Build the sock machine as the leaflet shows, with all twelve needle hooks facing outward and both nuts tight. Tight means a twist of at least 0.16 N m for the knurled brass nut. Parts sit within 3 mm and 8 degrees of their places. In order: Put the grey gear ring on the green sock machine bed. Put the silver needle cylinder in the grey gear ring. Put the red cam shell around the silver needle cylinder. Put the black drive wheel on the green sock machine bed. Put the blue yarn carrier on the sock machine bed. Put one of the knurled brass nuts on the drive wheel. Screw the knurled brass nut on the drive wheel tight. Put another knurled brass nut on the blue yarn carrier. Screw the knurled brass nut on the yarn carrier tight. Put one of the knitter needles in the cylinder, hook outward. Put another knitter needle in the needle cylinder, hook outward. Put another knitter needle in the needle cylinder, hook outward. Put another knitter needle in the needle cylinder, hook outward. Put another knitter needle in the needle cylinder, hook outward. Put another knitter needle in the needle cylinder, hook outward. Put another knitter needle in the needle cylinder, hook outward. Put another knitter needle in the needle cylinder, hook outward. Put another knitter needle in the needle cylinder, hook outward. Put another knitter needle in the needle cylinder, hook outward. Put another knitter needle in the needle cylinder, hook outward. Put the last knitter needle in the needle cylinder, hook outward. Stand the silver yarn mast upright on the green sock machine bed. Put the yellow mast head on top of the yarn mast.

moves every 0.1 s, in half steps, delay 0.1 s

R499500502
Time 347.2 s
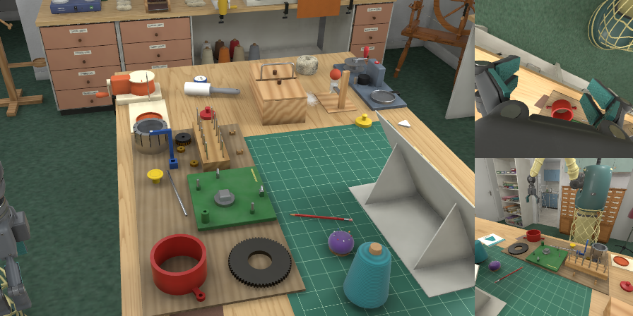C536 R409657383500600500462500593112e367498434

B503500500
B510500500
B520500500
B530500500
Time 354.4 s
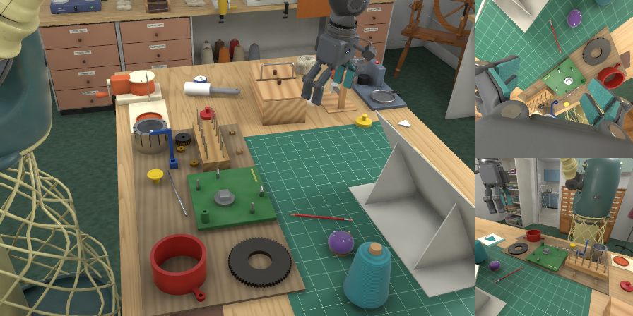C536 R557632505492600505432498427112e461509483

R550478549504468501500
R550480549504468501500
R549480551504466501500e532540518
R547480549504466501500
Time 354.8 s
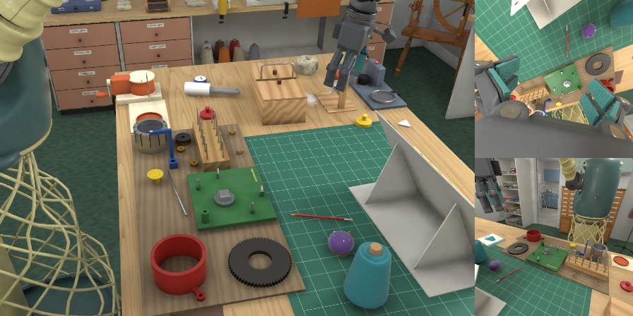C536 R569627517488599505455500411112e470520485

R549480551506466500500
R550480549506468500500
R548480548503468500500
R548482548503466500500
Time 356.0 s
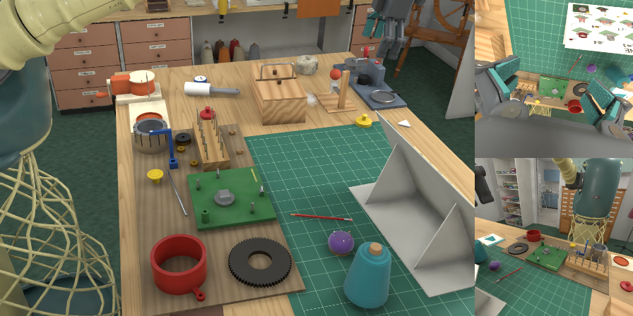C536 R592618539484599503506504400112e486550501

R514502505502502494500
R529506509505504486500
R541510514506504478500
R546510517507504474500
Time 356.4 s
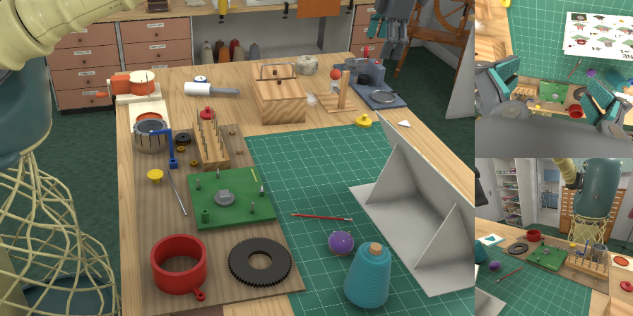C536 R597619540493600506505507400112e486551501

R542508516507502477500
R530506511505502483500
R516502506504502490500
hold
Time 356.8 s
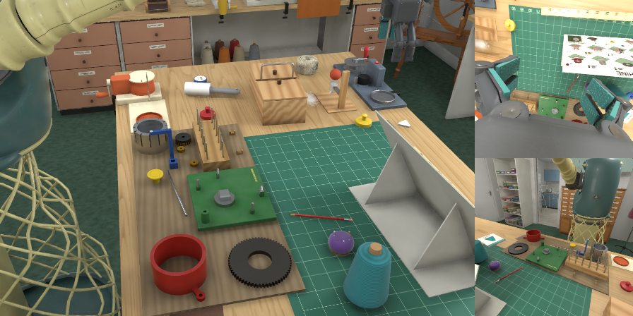C536 R604621542505599510504510401112e486551501

hold
hold
hold
hold
R500500500
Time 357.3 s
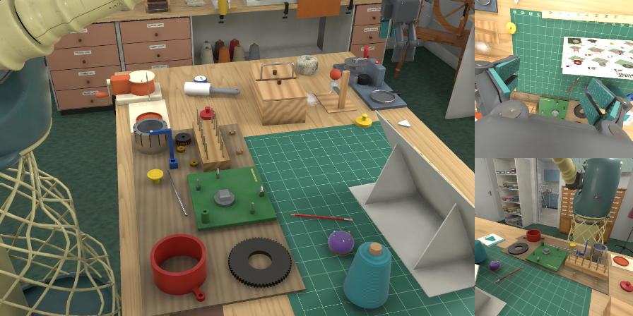C536 R604621543506599510504510401112e486550501

hold
hold
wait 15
R497500500
R489504491499508502500
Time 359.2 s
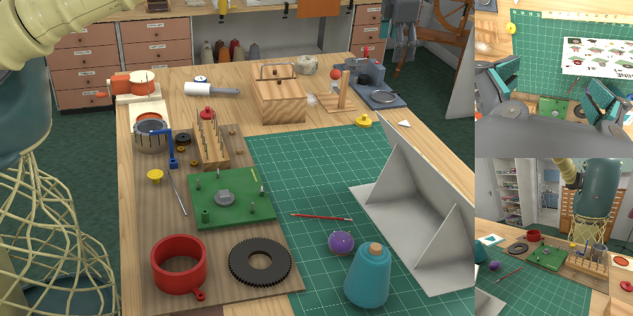C536 R604621542506599510504510401112e486550501

R479508479499516502500
R465512467499524502500
R456514459499532502500e470434476
R453514456497534503500
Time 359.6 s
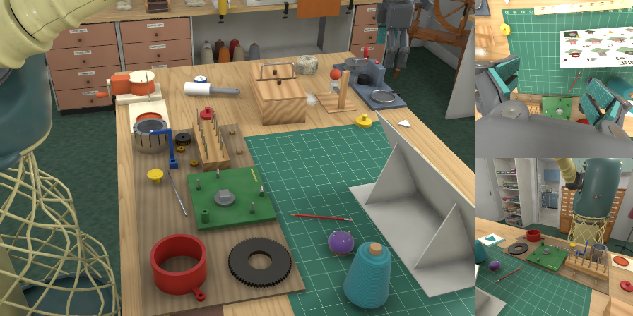C536 R599623537506599509490509401112e484543497

R455516458499534504500
R455518458499534504500
R455518455497534503500
R455516455497534503500
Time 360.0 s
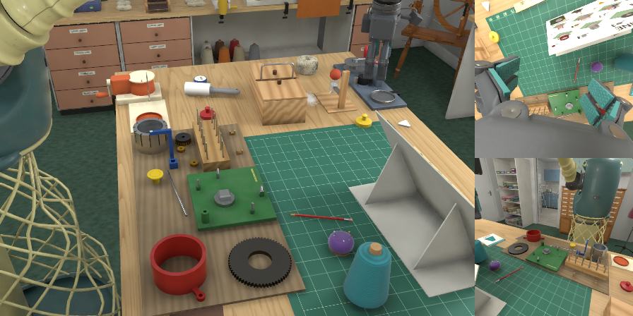C536 R589628528506600506464508407112e477531492

R453516459499534504500
R453516459498534506500e476466500
R455518458496532505500
R456518456497532503500
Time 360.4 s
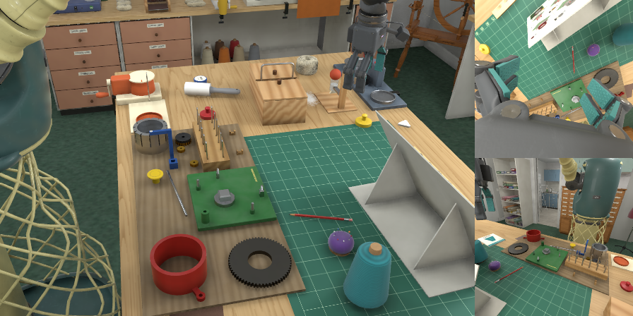C536 R578632517504600504439505421112e470521491

R456518456499534504500
R458518457499534504500
R461518460497534503500
R461520463496534505500
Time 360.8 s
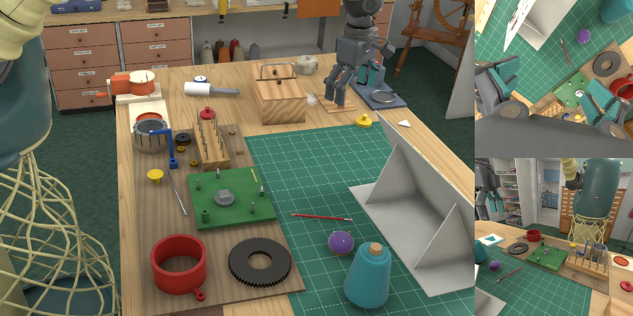C536 R570636508503600502423504437112e467516489

R461520463496534505500
R461520460497532503500e487486512
R462524459499532504500
R462526459500534503500
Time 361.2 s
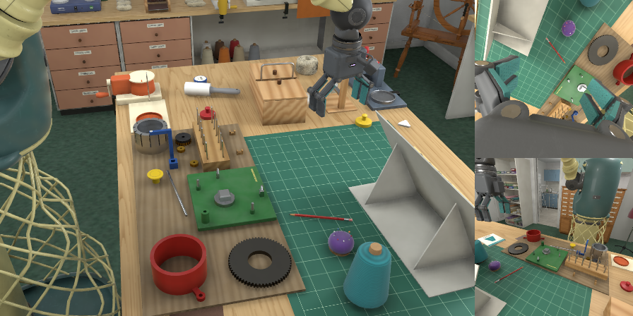C536 R561641499500600500408501461112e463512491

R463526460499534502466
R463526460499534502500
R465526461500534500500
R465526461500534500500
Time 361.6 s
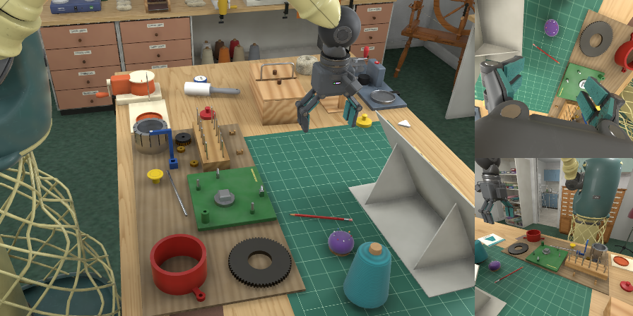C536 R554647491500600500401500483092e462511491

R468528458499534502500
R468532458499534502500e499502510
R468532461500534500500
R469530462498534499500
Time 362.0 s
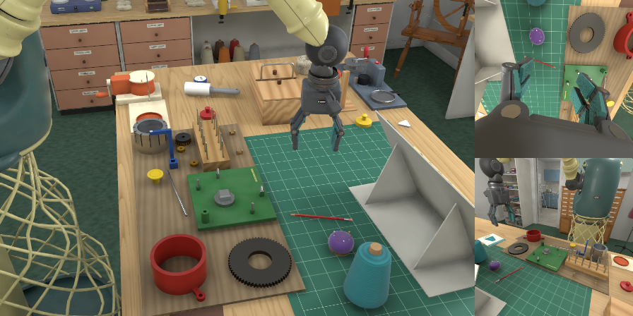C536 R547653482500600500400500509078e462511491

R469530462498534499500
R471532461499534502500
R471532461499534502500
R472530462500534500500
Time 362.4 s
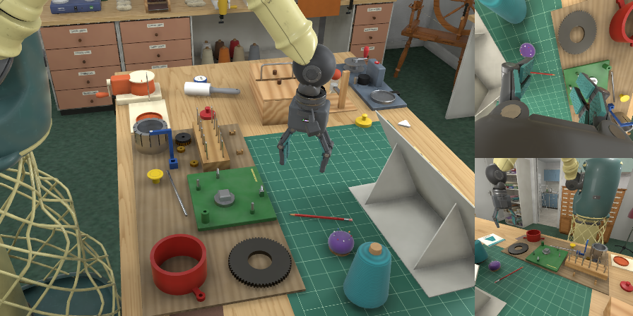C536 R540660473500600500406500534078e462512491

R469530462500534500500
R469530459500534500500
R470534458500534500500e514514496
R472538459500534500500
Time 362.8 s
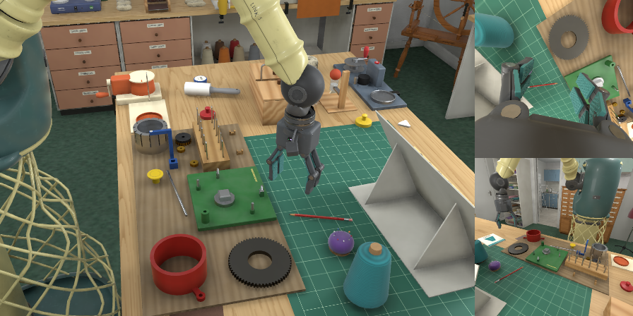C536 R533668463500600500420500560078e465514489

R469542459499534502500
R469546462500532500500
R471548464500534500500
R474550466498534499500
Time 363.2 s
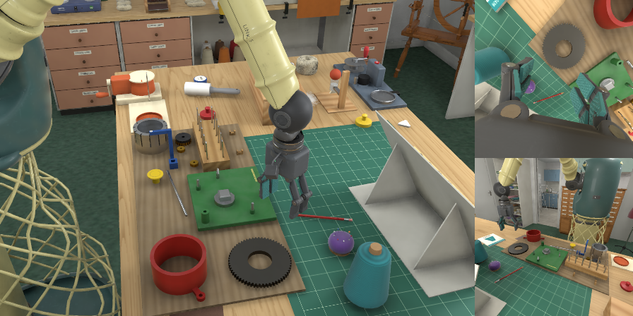C536 R528677456500600500435499576078e468517486

R478552470498534499500
R479558476500534500500
R480562477500534500500
R480570474500534500500
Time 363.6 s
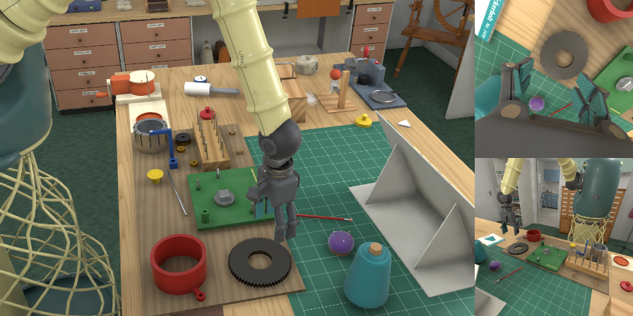C536 R523689450500600500457500590078e473524482

R480572474500532500500e534552479
R483560477500526500500
R489540485500518500500
R494518495498510499500
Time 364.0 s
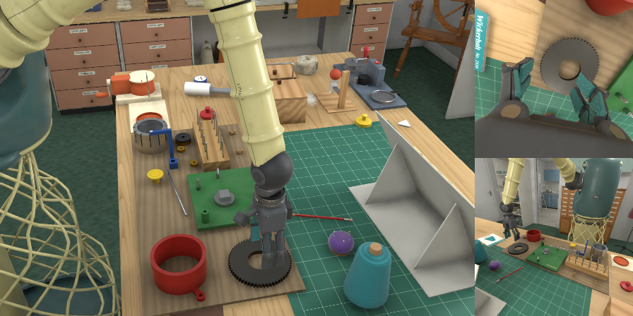C536 R519704444499600500478499598078e481536477

hold
hold
R499498502
R500500500500500503486
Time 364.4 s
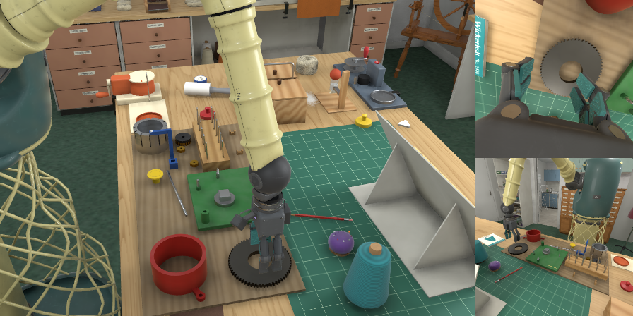C536 R519704444500600500480500598078e481537477

R498502499499500507500
R498506499497498513500
R497512500494498522500
R499514502495500527500
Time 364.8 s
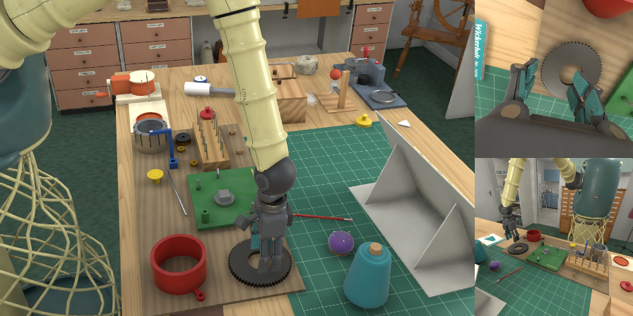C536 R518705444493600498479500598064e483539482

R498516499494500532500
R497516497494500532500
R495516496492500530500
R497516497492500530500
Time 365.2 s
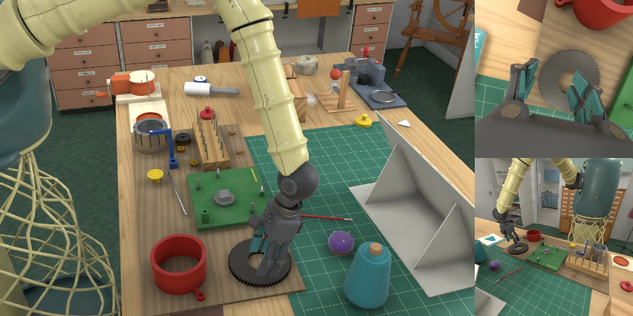C536 R518709443468594493479500598064e489557500

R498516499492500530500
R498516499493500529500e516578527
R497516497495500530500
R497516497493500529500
